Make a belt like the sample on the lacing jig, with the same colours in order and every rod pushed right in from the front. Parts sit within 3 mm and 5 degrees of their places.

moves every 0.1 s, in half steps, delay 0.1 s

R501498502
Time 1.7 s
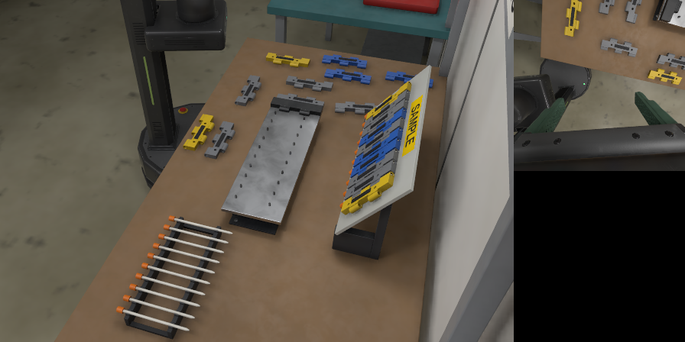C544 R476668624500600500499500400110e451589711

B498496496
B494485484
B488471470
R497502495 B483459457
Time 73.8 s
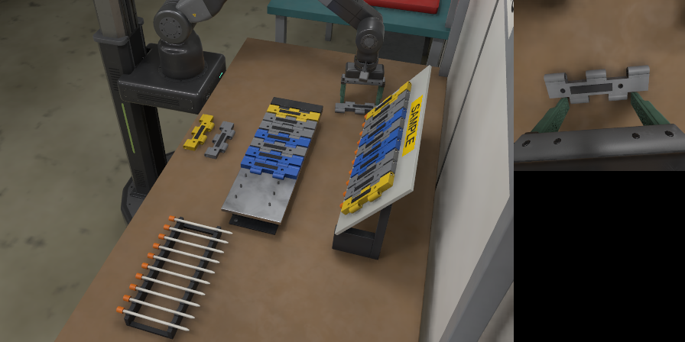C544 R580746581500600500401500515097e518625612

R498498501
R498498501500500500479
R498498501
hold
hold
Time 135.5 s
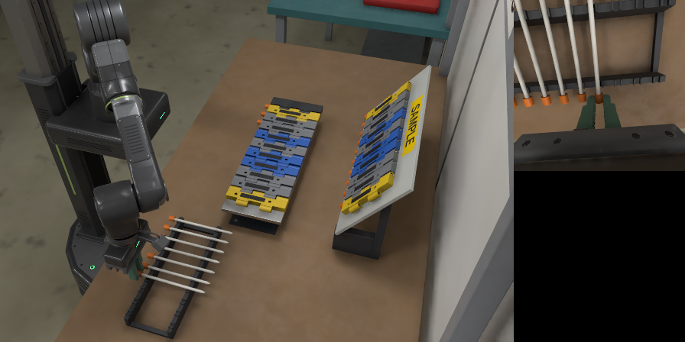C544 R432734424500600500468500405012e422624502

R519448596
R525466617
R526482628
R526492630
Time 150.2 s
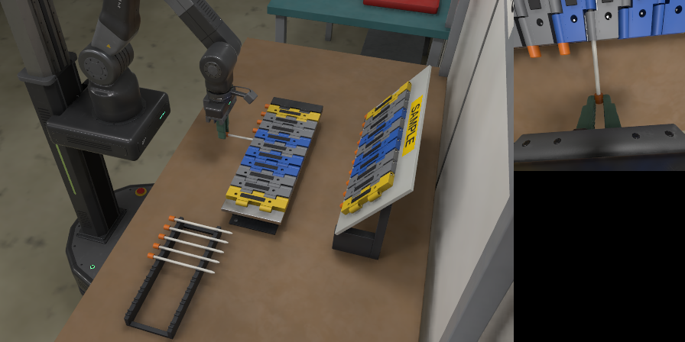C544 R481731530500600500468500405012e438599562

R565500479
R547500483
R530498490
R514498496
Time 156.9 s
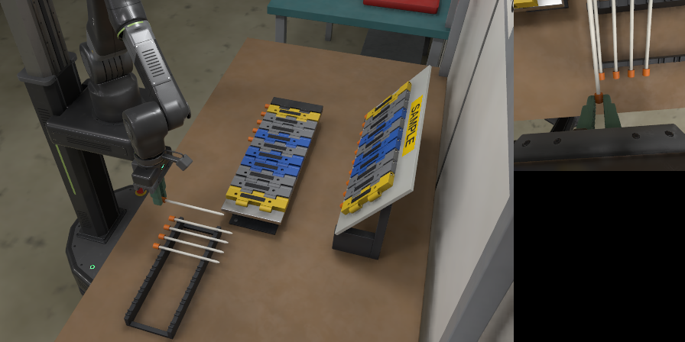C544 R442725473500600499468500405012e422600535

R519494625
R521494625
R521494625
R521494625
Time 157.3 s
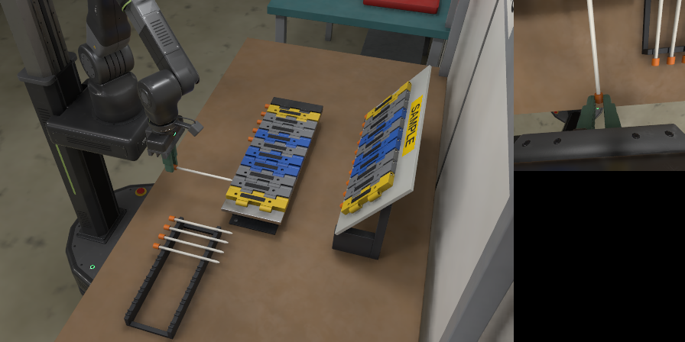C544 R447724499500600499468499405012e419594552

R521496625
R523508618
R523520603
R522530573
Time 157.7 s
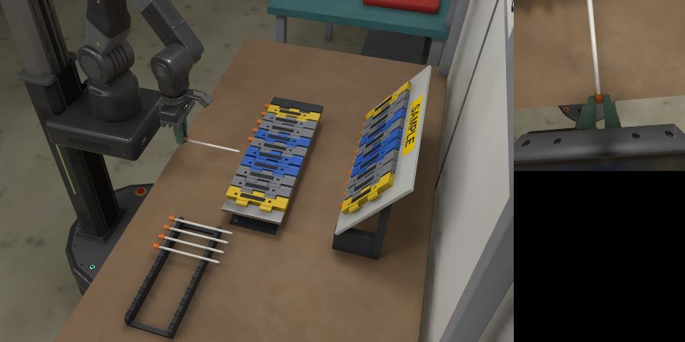C544 R451726524500600499468499405012e416591564

R517534541
R510524516
R505510503499500498500
hold
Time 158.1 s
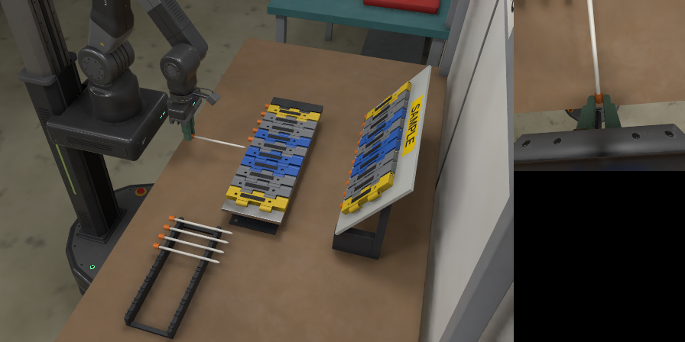C544 R454731529501600499468500405012e421592564

hold
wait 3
R499500498
hold
hold
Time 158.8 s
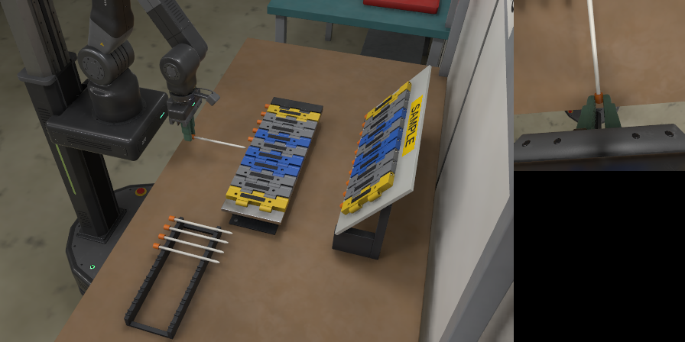C544 R454731529501600499468500405012e421592564

hold
R506500500
R512500497
R519500495
R527498491
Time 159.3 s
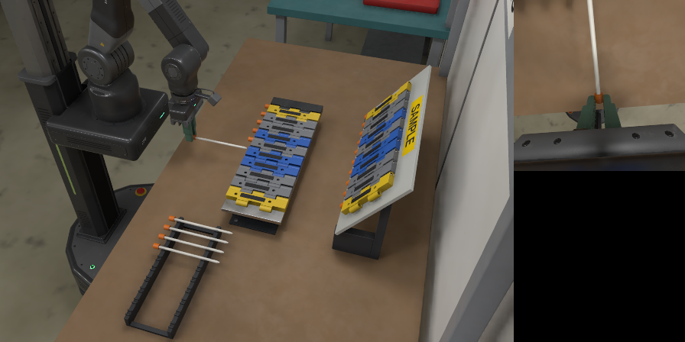C544 R455731528501600499468500405012e423593563

R540498487
R553500482
R567500478
R578500475
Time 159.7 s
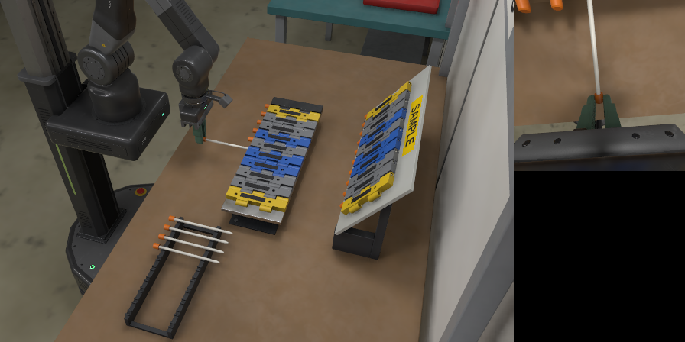C544 R467731524501600499468500405012e430595561

R582498472
R580500473
R574500474
R565498479
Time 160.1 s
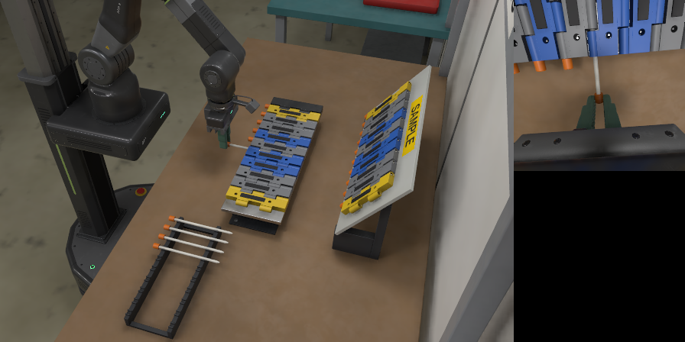C544 R484731519501600500468500405012e440600557

R548498485
R530500490
R514498496
hold
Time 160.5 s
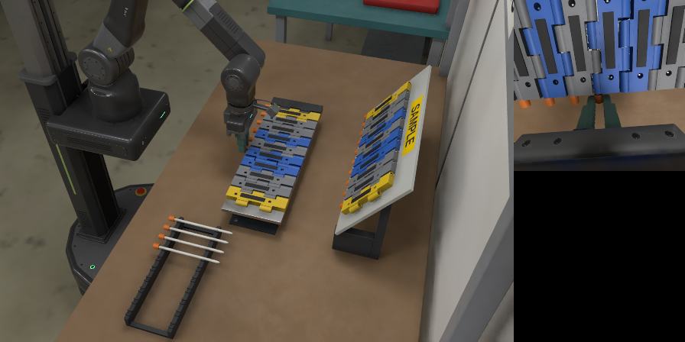C544 R491731516500600500468500405012e444603555

hold
R502498499499500498514
R502498499499500498507
hold
hold
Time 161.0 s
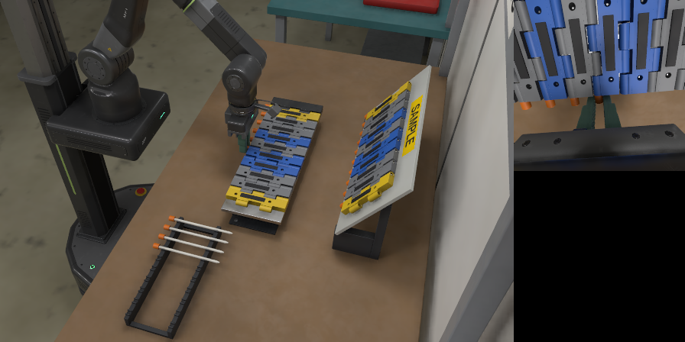C544 R492731516501600500468500405026e444603555

hold
hold
R485490504
R465474509
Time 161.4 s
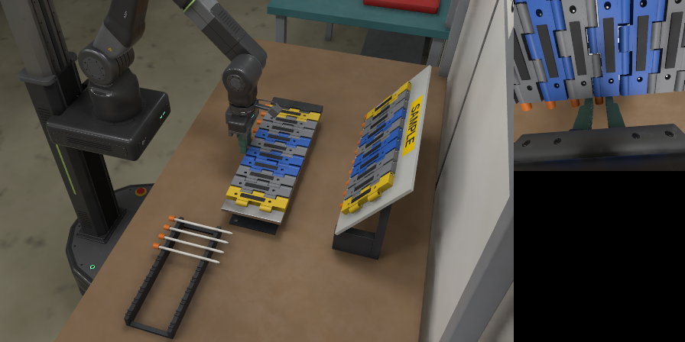C544 R490730516501600499468500405019e443602556

R442464501
R429464482
R427476451
R433492421
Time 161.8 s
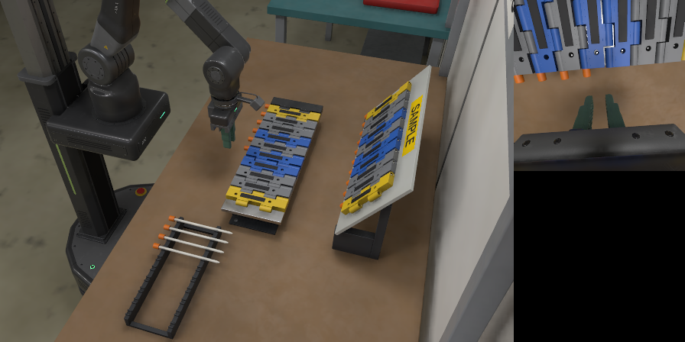C544 R476724510501600500468500405019e432597556

R438504401
R441510396
R439510396
R439510394499500502500
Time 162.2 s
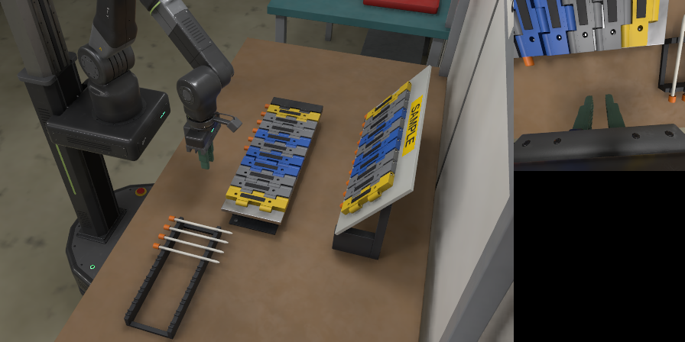C544 R465725490502600500468501405019e430599544

R441510394
R441510394
R441510394
R441508396
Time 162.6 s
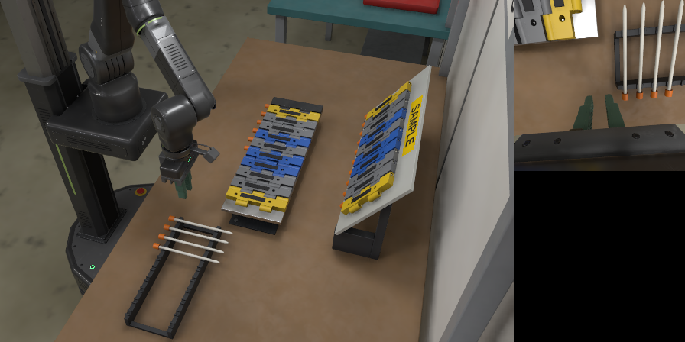C544 R451728465501600500468500405019e428605530

R442510398
R442512400499500502500
R453518415
R468524442
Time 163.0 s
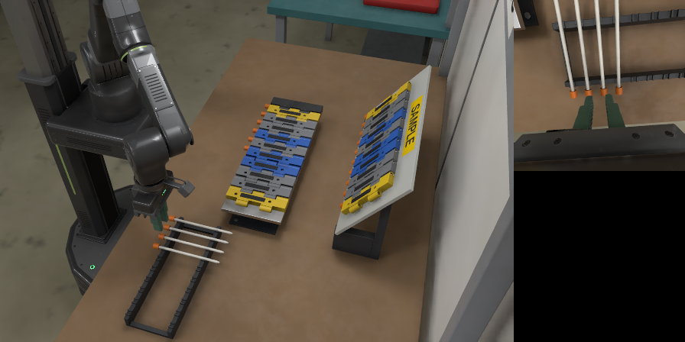C544 R441731446500600500468500405019e425612516

R482522472
R491510490
hold
hold
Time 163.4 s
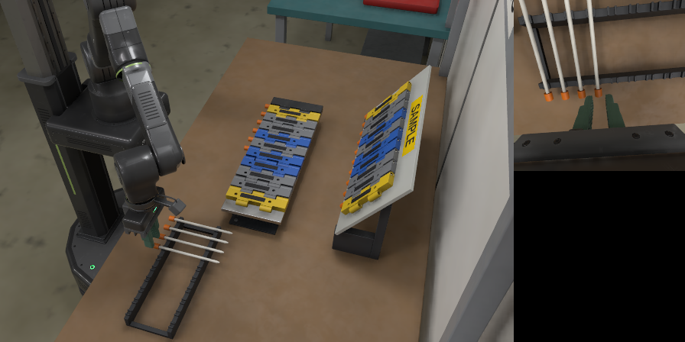C544 R438734442500600500468500405019e424615512

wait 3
R499498504
hold
hold
R501498502
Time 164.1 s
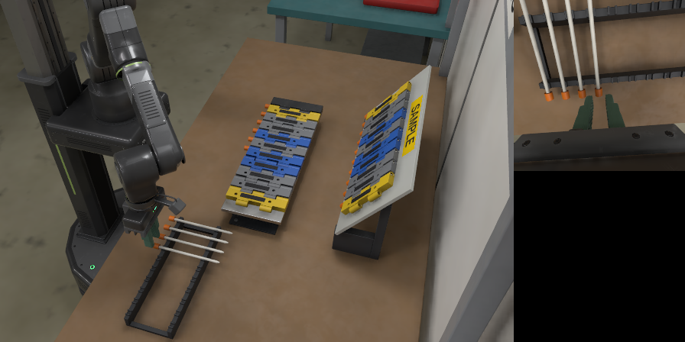C544 R439734442500600500468500405019e424615512

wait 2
R499510502
R499520502
R499526502
R499524502
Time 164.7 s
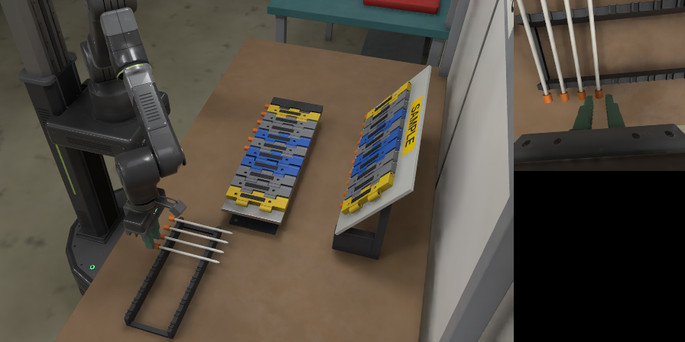C544 R439737442500600500468500405019e425617511

R499516502
hold
hold
R501496502502500499481
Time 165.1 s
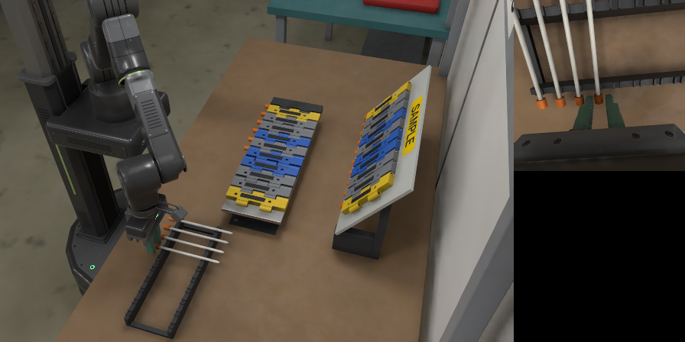C544 R438740442500600500468500405019e426618510

hold
R499498502
hold
hold
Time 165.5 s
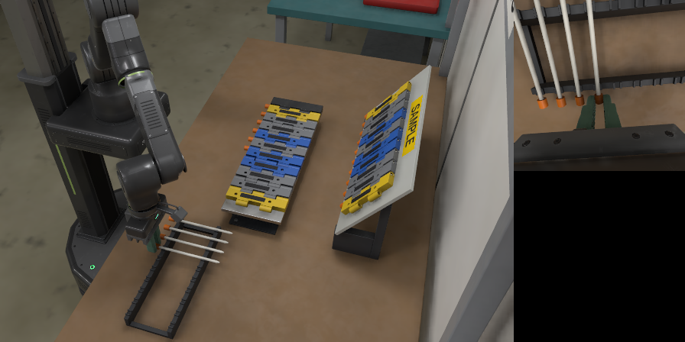C544 R438739443500600501468501405012e426618510

hold
R501472510
R502446524
R507436558
R511446588
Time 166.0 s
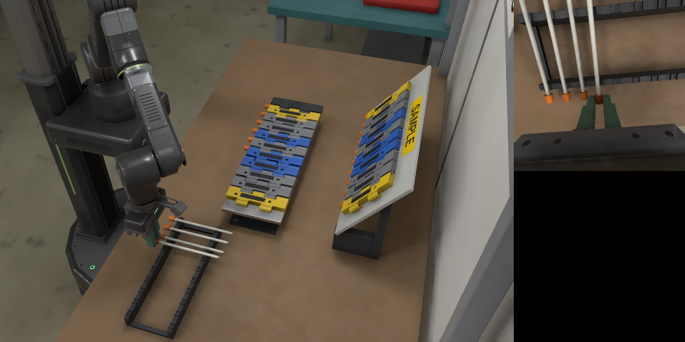C544 R439732446500600500468500405012e424612517

R514462608
R515478618500500500500
R514488623
R514492623
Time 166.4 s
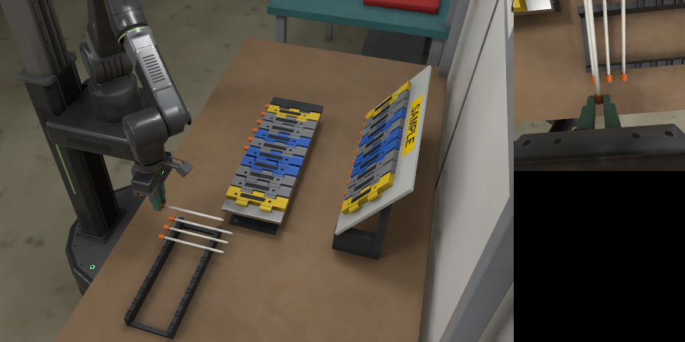C544 R442726469500600500468500405012e422601535

R514492623
R516492622
R516494622
R515498620
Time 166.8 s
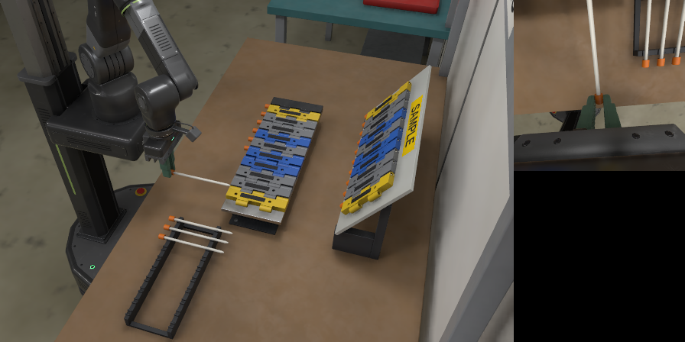C544 R446724498500600499468499405012e419594551

R518508613
R520518600
R519528570
R514534538
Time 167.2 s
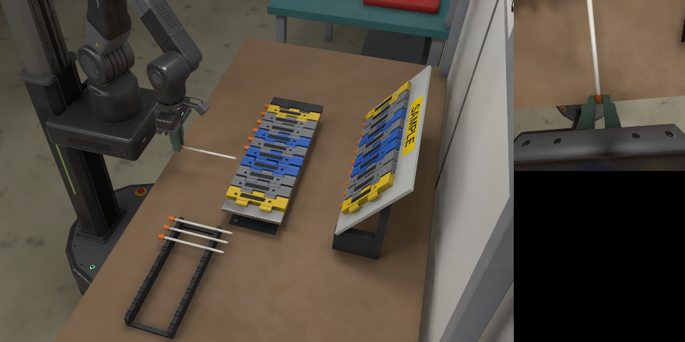C544 R449727517500600499468499405012e419592560

R508524514
R503510505
R501500502499500498500
hold
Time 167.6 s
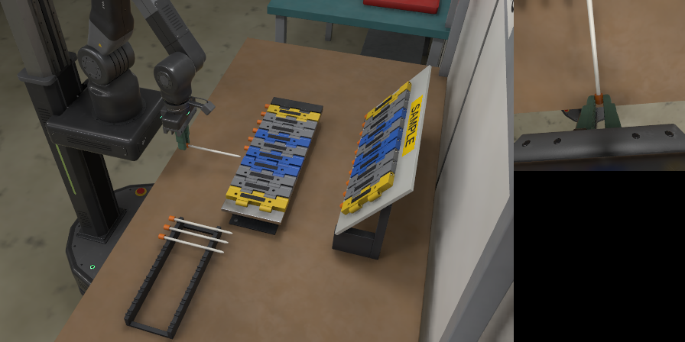C544 R451731520500600500468500405012e422593559

hold
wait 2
R499500498
hold
hold
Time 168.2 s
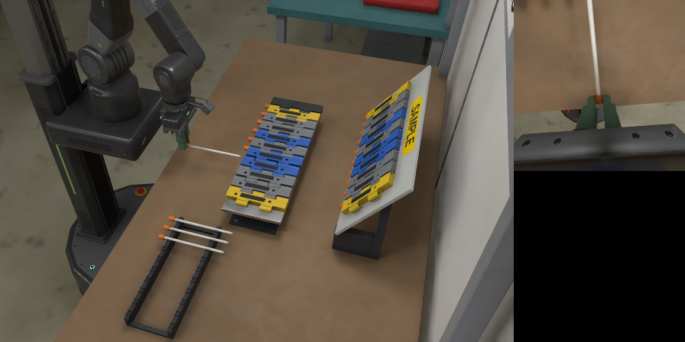C544 R451731520500600500468500405012e422593559

hold
R506500498
R514500496
R521500494
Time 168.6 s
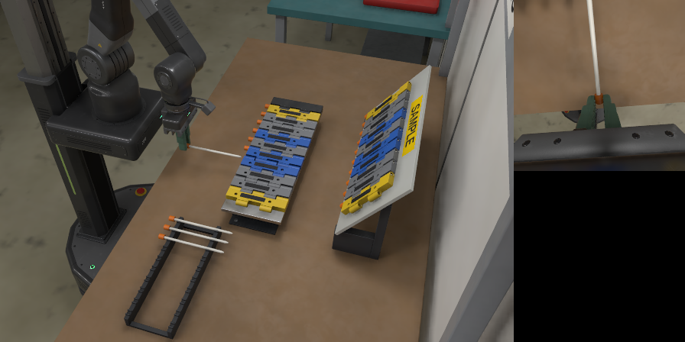C544 R452731519500600500468500405012e423594559

R527500493
R540500487
R554500484
R569498478
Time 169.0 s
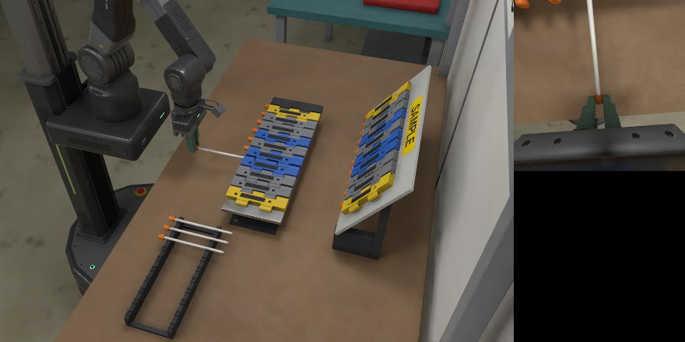C544 R462731516500600500468500405012e428595557

R578498473
R580500473
R578500475
R574498476
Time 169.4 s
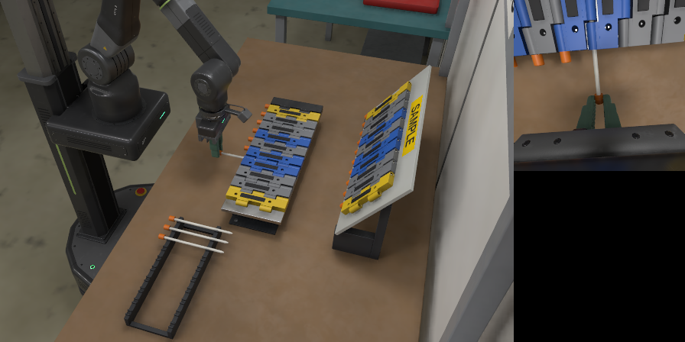C544 R477731511500600500468500405012e437600553

R565498479
R548500485
R530500490
R514498496
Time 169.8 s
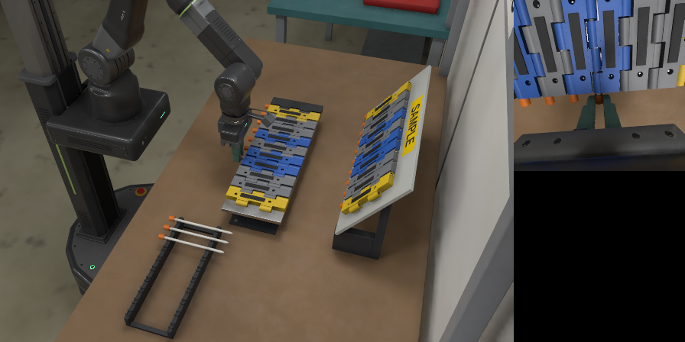C544 R488731507499600500468500405012e443604550

hold
hold
R502498499499500498514
R502498499499500498507
hold
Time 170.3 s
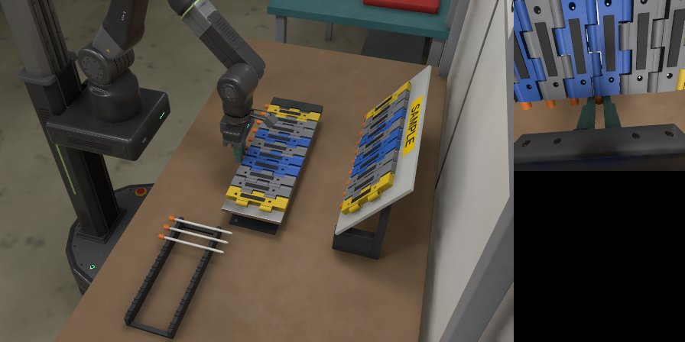C544 R489731507500600500468500405026e444604550

hold
R485488504
R459470509
R435460497
